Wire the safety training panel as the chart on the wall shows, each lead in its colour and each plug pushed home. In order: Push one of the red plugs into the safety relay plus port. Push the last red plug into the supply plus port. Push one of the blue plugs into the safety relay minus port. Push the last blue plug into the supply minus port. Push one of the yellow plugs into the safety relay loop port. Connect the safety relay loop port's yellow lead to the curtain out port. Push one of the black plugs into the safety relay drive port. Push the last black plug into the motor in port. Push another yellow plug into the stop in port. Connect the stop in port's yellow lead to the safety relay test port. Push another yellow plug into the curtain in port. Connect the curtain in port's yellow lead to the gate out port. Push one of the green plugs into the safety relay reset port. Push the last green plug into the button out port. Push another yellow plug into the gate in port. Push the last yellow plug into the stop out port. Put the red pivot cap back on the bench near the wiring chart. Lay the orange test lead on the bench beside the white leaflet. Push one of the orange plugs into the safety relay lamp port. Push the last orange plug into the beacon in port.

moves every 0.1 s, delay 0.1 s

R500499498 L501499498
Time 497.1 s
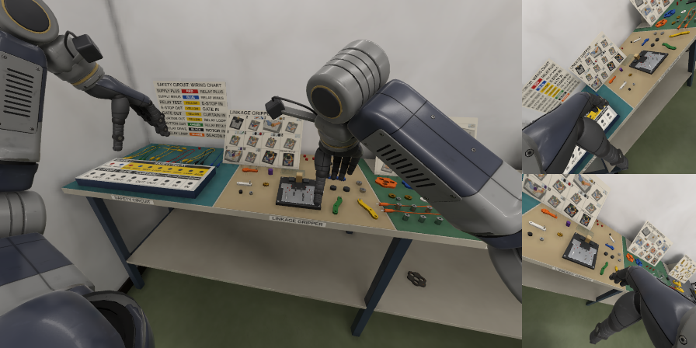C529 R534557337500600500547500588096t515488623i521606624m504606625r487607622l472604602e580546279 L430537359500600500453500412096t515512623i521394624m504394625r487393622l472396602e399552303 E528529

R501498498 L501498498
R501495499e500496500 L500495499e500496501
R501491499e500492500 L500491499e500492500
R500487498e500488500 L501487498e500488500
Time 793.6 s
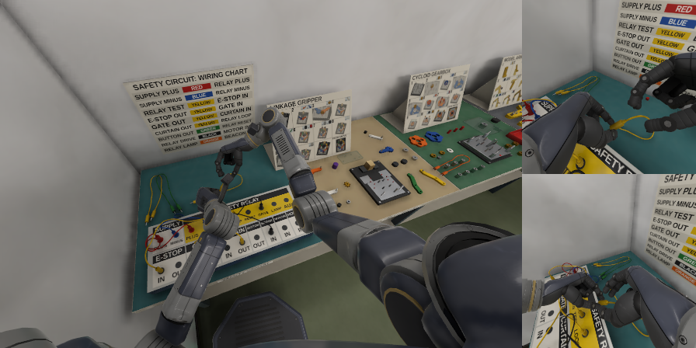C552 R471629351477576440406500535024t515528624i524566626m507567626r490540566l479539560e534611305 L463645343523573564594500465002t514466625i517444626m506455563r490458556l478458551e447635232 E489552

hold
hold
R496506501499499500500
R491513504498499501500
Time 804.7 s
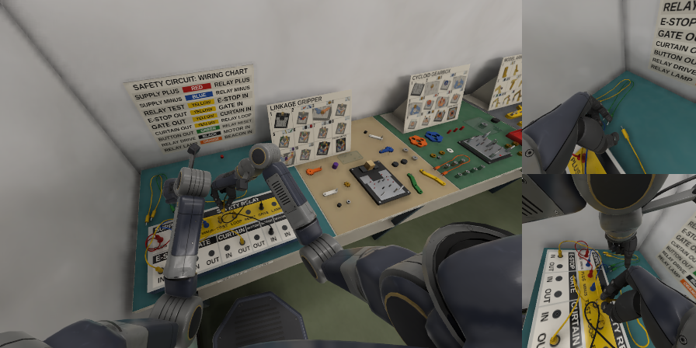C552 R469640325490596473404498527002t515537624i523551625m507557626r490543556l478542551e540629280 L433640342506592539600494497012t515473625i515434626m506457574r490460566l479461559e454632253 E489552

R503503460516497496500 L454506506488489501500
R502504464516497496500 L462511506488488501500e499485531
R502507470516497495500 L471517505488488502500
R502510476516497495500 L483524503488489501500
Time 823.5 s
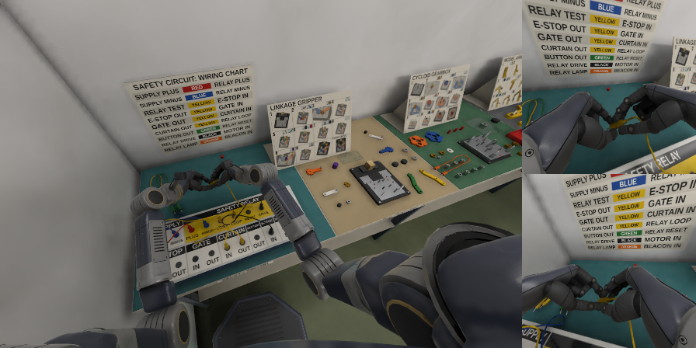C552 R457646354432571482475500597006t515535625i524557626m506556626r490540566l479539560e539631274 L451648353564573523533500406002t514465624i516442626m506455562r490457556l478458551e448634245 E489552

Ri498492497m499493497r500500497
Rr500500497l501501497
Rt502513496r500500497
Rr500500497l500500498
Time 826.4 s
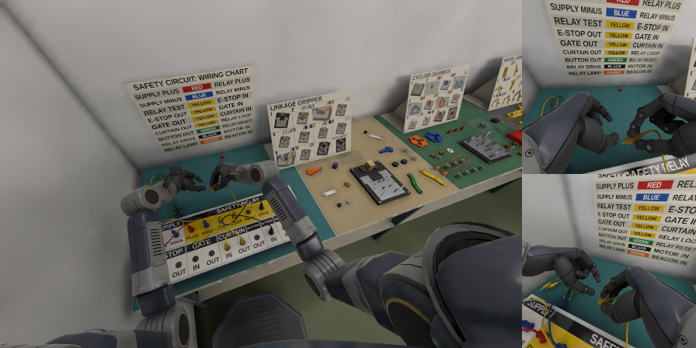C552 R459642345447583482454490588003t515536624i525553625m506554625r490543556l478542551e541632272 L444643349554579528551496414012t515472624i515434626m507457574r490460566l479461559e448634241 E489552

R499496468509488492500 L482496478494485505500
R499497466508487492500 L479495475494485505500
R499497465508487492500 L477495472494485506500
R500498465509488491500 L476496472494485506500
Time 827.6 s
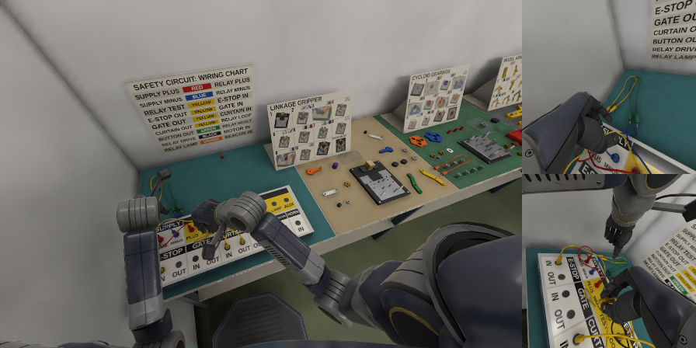C552 R459641304490599503410489543003t515536624i525553625m506554625r490543556l478542551e546634262 L418640322510596527595499469012t515472624i515434626m507457574r490460566l479461560e448635236 E489552

R500507482509488492500 L501500499
R500508484508488492500
R500511488508488492500 L501499499500500500500
R500517491506492494500
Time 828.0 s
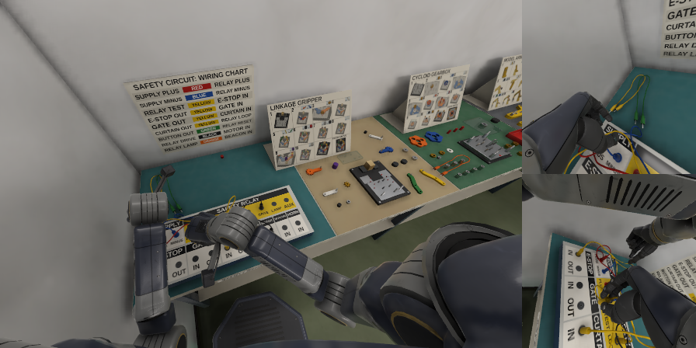C552 R459644298499599514404495526003t515536624i525553625m506554625r490543556l478542551e546634261 L418640322507597525596500473012t515472624i515434626m507457574r490460566l479461560e448635236 E489552

R500522493503496497500
R500521496
R501517498
R501509499
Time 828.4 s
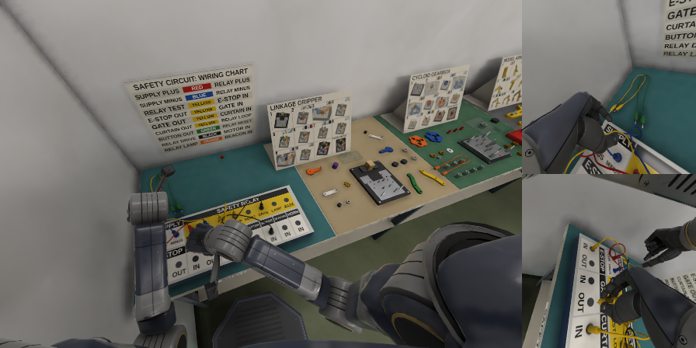C552 R459653296504598520402500518003t515536624i525553625m506554625r490543556l478542551e548635258 L418640322507597525596500473012t515472624i515434626m507457574r490460566l479461560e448635237 E489552

hold
hold
hold
R501502498498500503500
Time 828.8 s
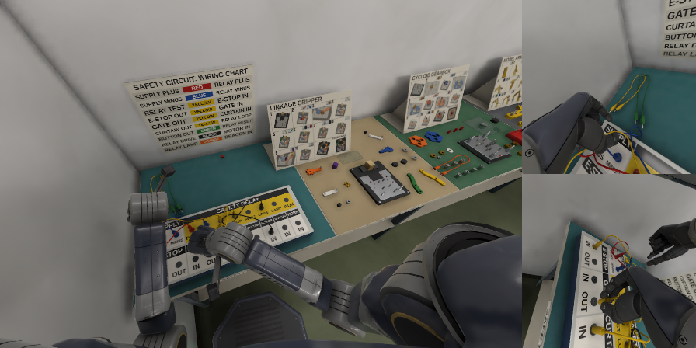C552 R459655296504598520402500518003t515536624i525553625m506554625r490543556l478542551e549635257 L418640322507597525596500473012t515472624i515434626m507457574r490460566l479461560e448635237 E489552

R501504498497500505500
R501504500498500503500
R500504501
R499503503
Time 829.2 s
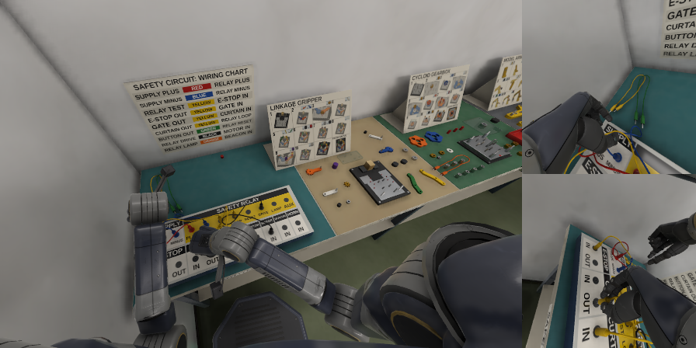C552 R459657296499599517402496518003t515536624i525553625m506554625r490543556l478542551e551635255 L418640322507597525596500473012t515472624i515434626m507457574r490460566l479461560e448635237 E489552

R499502503
R499502501
R500503499
R501504498
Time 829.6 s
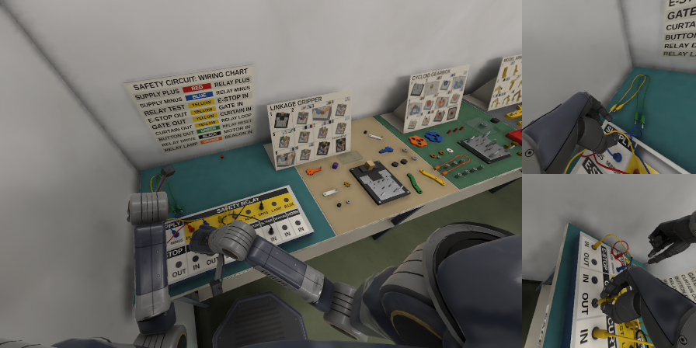C552 R458658297499599517402496518002t515536624i525553625m506554625r490543556l478542551e550635256 L418640322507597525596500473012t515472624i515434626m507457574r490460566l479461560e448635237 E489552

R502504497
R502504498
hold
hold
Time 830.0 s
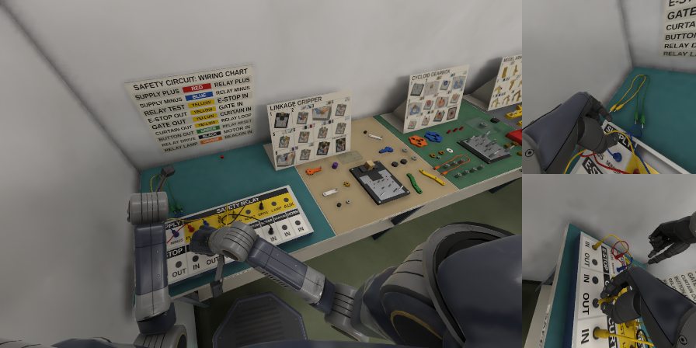C552 R458658297499598517402496518003t515536624i525553625m506554625r490543556l478542551e551635255 L418640322507597525596500473012t515472624i515434626m507457574r490460566l479461560e448635237 E489552

R501498499
R501493499
R500493499
hold
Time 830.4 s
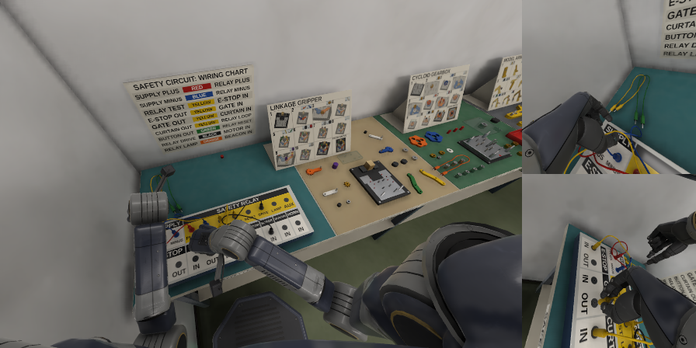C552 R459656296499599517402496518003t515536624i525553625m506554625r490543556l478542551e550635256 L418640322507597525596500473012t515472624i515434626m507457574r490460566l479461560e448635237 E489552

hold
hold
R502501496503500500500
R503503493505500499500
R501503496
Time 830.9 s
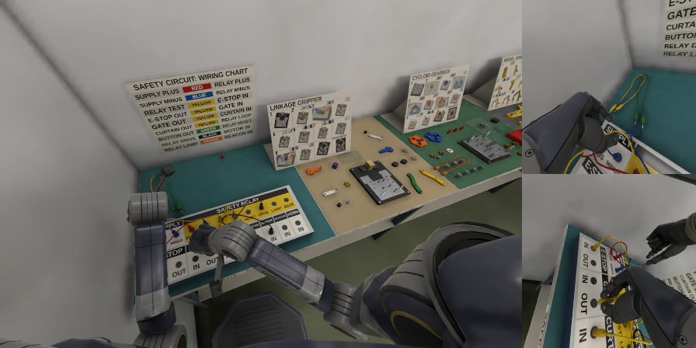C552 R459657296500598520402496518003t515536624i525553625m506554625r490543556l478542551e551635254 L418640322507597525596500473012t515472624i515434626m507457574r490460566l479461560e448635237 E489552

R499503500501500500500
R499503503
R499502503
R500502501
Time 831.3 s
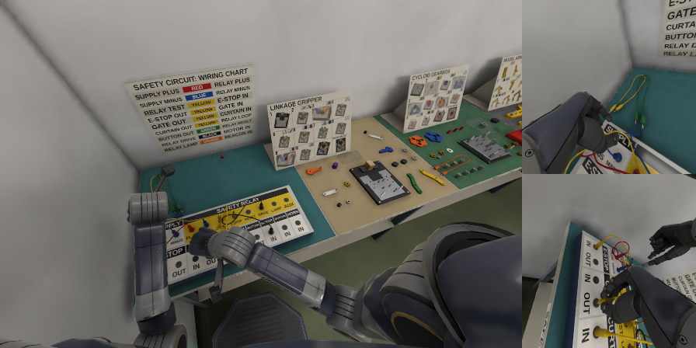C552 R458658296500598521402496518003t515536624i525553625m506554625r490543556l478542551e551635255 L418640322507597525596500473012t515472624i515434626m507457574r490460566l479461560e448635237 E489552

R501503499
R502504498
R502504498
hold
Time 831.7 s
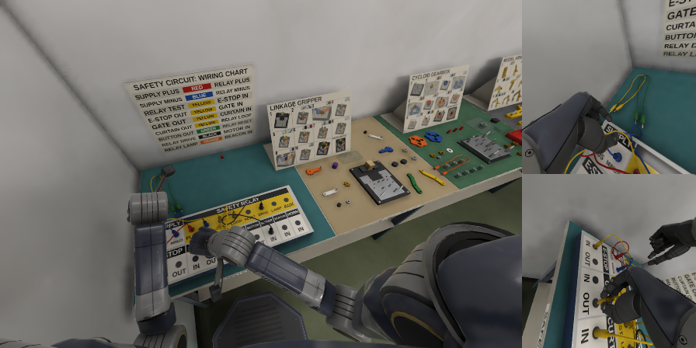C552 R458658296500598522402496518002t515536624i525553625m506554625r490543556l478542551e551635255 L418640322507597525596500473012t515472624i515434626m507457574r490460566l479461560e448635237 E489552

R501504499
hold
hold
R501499499
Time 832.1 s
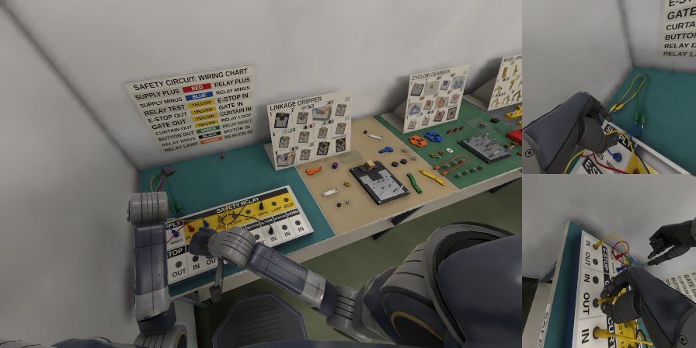C552 R458658296500598522402496518002t515536624i525553625m506554625r490543556l478542551e551635254 L418640322507597525596500473012t515472624i515434626m507457574r490460566l479461560e448635237 E489552

R501494499
R500494499
hold
R501498499
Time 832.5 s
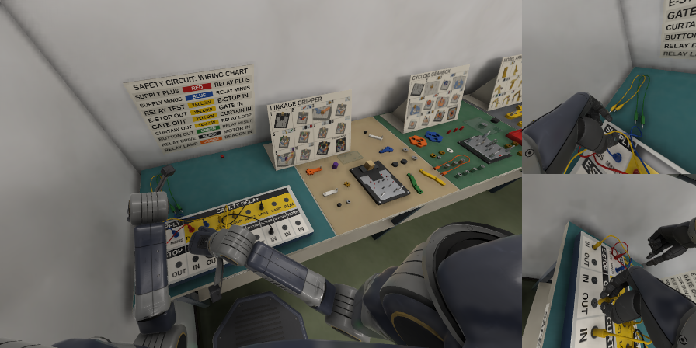C552 R459657296500598521402496518003t515536624i525553625m506554625r490543556l478542551e551635255 L418640322507597525596500473012t515472624i515434626m507457574r490460566l479461560e448635237 E489552

hold
hold
hold
R502501497
R503502494
